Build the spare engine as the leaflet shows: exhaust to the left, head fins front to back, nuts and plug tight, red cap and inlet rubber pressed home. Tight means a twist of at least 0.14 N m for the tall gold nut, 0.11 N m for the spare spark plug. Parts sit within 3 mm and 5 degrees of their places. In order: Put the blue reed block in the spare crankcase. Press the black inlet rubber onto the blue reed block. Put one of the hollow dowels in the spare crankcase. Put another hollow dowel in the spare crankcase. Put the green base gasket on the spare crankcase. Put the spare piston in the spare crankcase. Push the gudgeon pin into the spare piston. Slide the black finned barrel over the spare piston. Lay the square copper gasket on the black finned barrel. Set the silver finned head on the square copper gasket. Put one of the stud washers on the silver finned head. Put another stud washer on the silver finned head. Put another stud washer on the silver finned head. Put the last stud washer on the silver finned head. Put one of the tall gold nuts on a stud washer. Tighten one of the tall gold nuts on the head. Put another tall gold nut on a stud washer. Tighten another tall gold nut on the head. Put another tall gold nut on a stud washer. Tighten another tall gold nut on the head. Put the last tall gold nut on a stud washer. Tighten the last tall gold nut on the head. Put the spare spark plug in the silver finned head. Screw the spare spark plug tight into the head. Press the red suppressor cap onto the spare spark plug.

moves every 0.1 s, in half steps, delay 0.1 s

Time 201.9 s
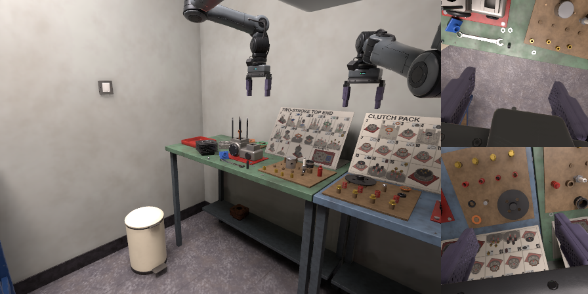C514 R625517471500600500431500573094e615491386 L542508535500600500569500427094e475421515

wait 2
Re516500499
Re527498499
Re524498500
hold
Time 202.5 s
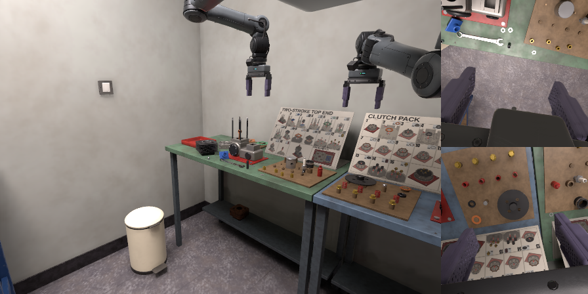C514 R625517471500600500431500573094e619491386 L542508535500600500569500427094e475421515

hold
hold
hold
B501500502
B502501507
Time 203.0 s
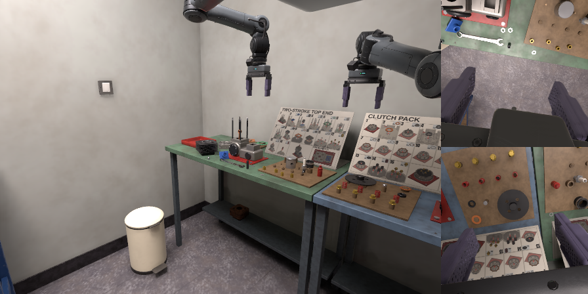C514 R625517471500600500431500573094e620491386 L541508535500600500569500427094e475421515

B503501514
B505502521
B506502527
B508503533
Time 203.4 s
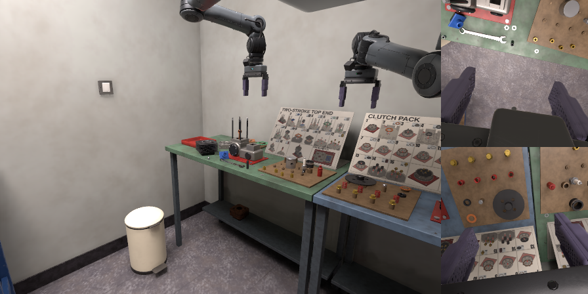C514 R622517476500600500428500569094e621491391 L535508536500600500572500431094e469421511

B509504539
B511504545
B512504551
B513505556
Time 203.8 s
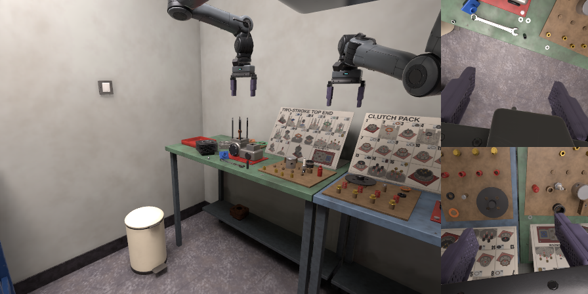C514 R613517487500600500419500559094e623491404 L520508536500600500580500441094e456421502

B514506560
B515506564
B516507568
B517507571
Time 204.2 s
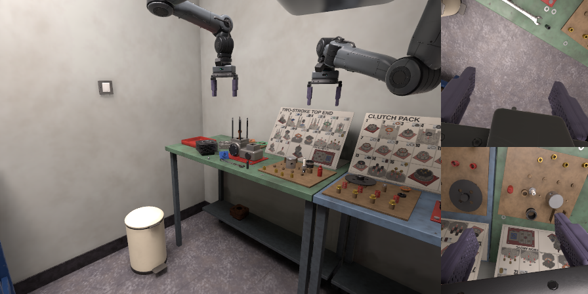C514 R597517502500600500409500543094e623491423 L496508531500600500590500457094e439421486

B518507575
B518507578
B518508579
B519508580
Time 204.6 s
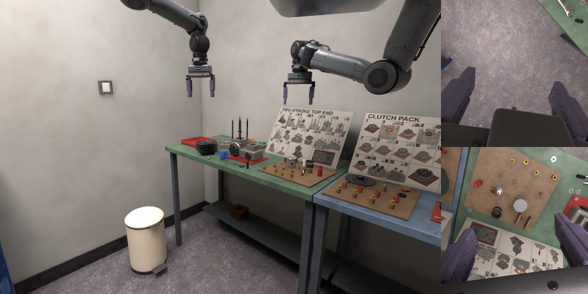C514 R575517515500600500402500520094e618491445 L470508520500600500598500480094e425421462

B519508581
B519508582
B519508583
B520508582
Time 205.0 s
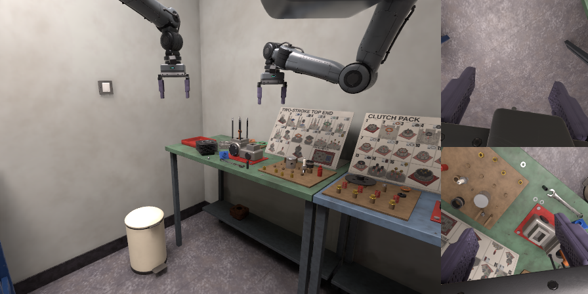C514 R547517524500600500400500495094e607491467 L444508502500600500600500505094e416421434

B519508580
B518508578
B518508576
B517507573
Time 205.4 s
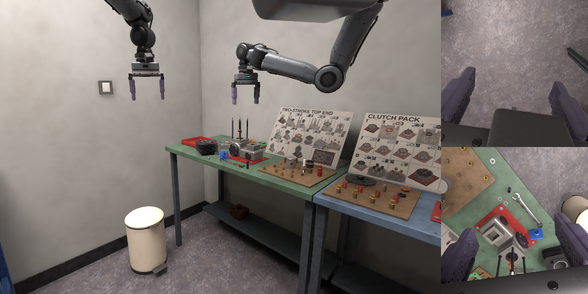C514 R519517525500600500405500470094e591491484 L425508478500600500595500530094e414420406

B516506570
B516506567
B515506563
B514506557
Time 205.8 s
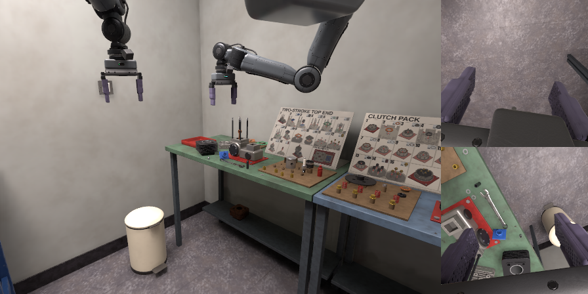C514 R496517520500600500413500450094e575491496 L414508454500600500587500550094e418420382

B512505552
B511504548
B510504543
B509503537
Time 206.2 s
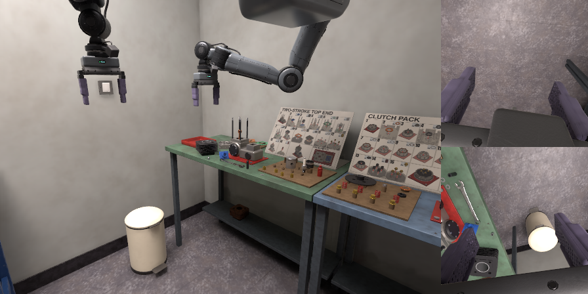C514 R479517513500600500422500437094e562491502 L409508435500600500578500563094e424421366

B507503530
B506502524
B504501517
B503501511
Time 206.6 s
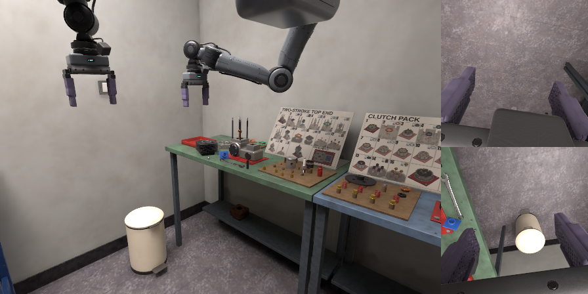C514 R470517509500600500428500430094e555491504 L407508425500600500572500569094e428421358

hold
hold
hold
hold
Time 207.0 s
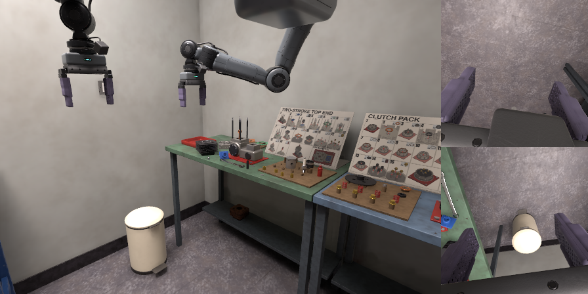C514 R469517508500600500429500430094e555491505 L407508423500600500571500570094e429421357

hold
hold
R495500507504494503500
R485498518511484506500
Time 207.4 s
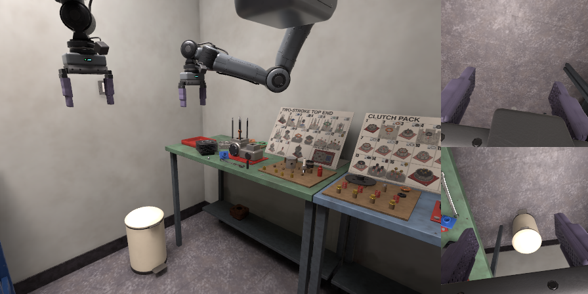C514 R469517508499600501430500428094e555491505 L407508423500600500571500570094e429421357

R473494528519472509500
R463490538526458513500
R453486547534446516500
R446482552540434515500e498484569
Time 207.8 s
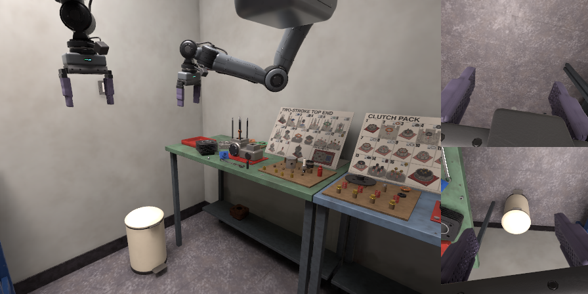C514 R461515517487597519455511411094e554489513 L407508423500600500571500570094e429421357

R440478554549424513500
R435474556555414510500
R434474553560406504500
R440478550565400497500
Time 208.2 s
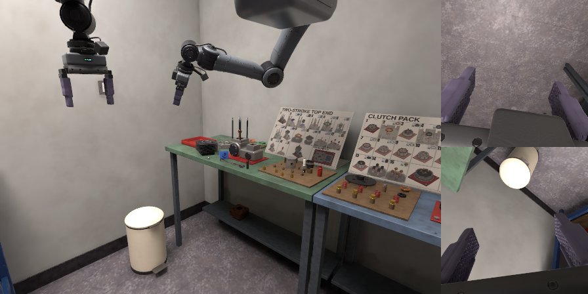C514 R446509529460583540514548413094e553482532 L407508423500600500571500570094e429421357

R449486548571396490500e511444597
R463496546574392483500e518438595
R483510548576392473500e522430593
R504522556573394466500
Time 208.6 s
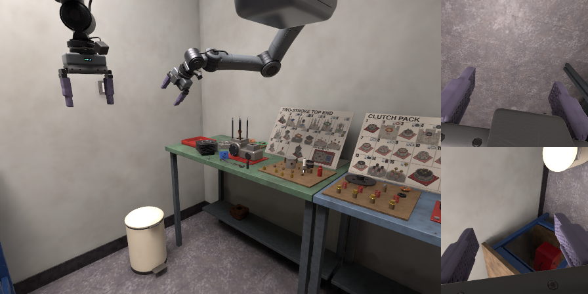C514 R438508539437567539568572488094e556468553 L407508423500600500571500570094e429421357

R527534566570398461500
R554542576564402456500
R578546587557408451500e545410567
R599544595549416452500e549410557
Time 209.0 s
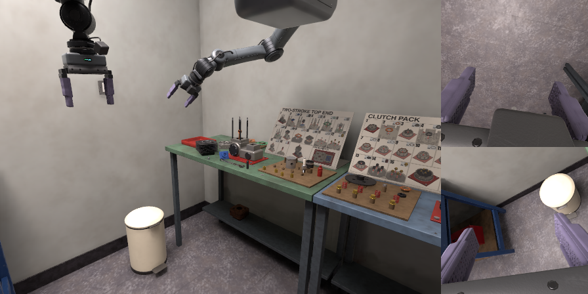C514 R449517556435572524563533570094e564449570 L407508423500600500571500570094e429421357

R619538598539422452500e555414548
R632530594529430452500e554418538
R637520587520438455500e554426528
R635510576511446459500e549434519
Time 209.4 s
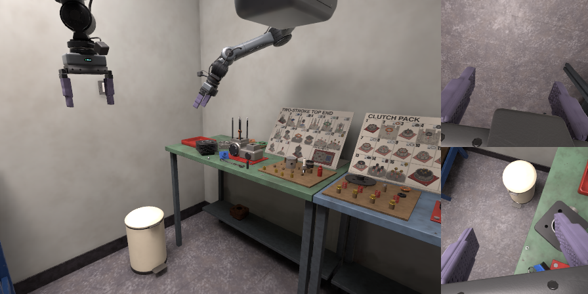C514 R477524577454588512519496598094e577431579 L407508423500600500571500570094e429421357

R629502563504456464500e547444512
R619496551499462471500e548456506
R605494537496468477500e542462503
R589492526493476481500e532468502
